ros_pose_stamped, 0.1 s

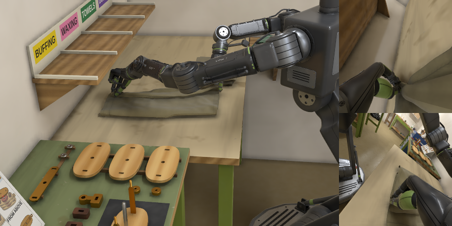R 439 60 36, -2 4 -100, -53 85 5, 0, tips 15 39 126, 16 53 126, 7 45 63, -10 43 56, -22 41 51. L 739 373 34, 35 38 -86, -92 30 -24, 0, tips 15 -36 126, 24 -50 126, 7 -50 127, -10 -43 56, -22 -42 51. Base. Camera -748 1417 855, 66 -59 -46, -68 -73 -4
right_pose: {position: {x: 0.4390, y: 0.0598, z: 0.0365}, orientation: {x: 0.274, y: -0.961, z: -0.024, w: 0.003}}
right_gripper: {position: 0.0000}
right_thumb: {thumb_x: 0.0147, thumb_y: 0.0387, thumb_z: 0.1258}
right_index: {index_x: 0.0164, index_y: 0.0526, index_z: 0.1258}
right_middle: {middle_x: 0.0066, middle_y: 0.0451, middle_z: 0.0626}
right_ring: {ring_x: -0.0100, ring_y: 0.0432, ring_z: 0.0559}
right_little: {little_x: -0.0217, little_y: 0.0414, little_z: 0.0511}
left_pose: {position: {x: 0.7394, y: 0.3729, z: 0.0340}, orientation: {x: -0.590, y: 0.762, z: 0.044, w: 0.263}}
left_gripper: {position: 0.0000}
left_thumb: {thumb_x: 0.0151, thumb_y: -0.0357, thumb_z: 0.1256}
left_index: {index_x: 0.0236, index_y: -0.0504, index_z: 0.1257}
left_middle: {middle_x: 0.0073, middle_y: -0.0503, middle_z: 0.1273}
left_ring: {ring_x: -0.0097, ring_y: -0.0428, ring_z: 0.0559}
left_little: {little_x: -0.0219, little_y: -0.0421, little_z: 0.0508}
base: {forward: 0.0000, left: 0.0000, turn_left: 0.000}

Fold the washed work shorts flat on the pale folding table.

right_pose: {position: {x: 0.4390, y: 0.0539, z: 0.0514}, orientation: {x: 0.274, y: -0.961, z: -0.041, w: 0.010}}
right_thumb: {thumb_x: 0.0158, thumb_y: 0.0543, thumb_z: 0.1208}
right_index: {index_x: 0.0180, index_y: 0.0401, index_z: 0.1214}
right_middle: {middle_x: 0.0066, middle_y: 0.0452, middle_z: 0.0625}
right_ring: {ring_x: -0.0101, ring_y: 0.0435, ring_z: 0.0556}
right_little: {little_x: -0.0214, little_y: 0.0414, little_z: 0.0511}
left_pose: {position: {x: 0.7393, y: 0.3729, z: 0.0333}, orientation: {x: -0.590, y: 0.762, z: 0.044, w: 0.263}}
left_thumb: {thumb_x: 0.0156, thumb_y: -0.0519, thumb_z: 0.1202}
left_index: {index_x: 0.0218, index_y: -0.0438, index_z: 0.1232}
left_middle: {middle_x: 0.0057, middle_y: -0.0411, middle_z: 0.1227}
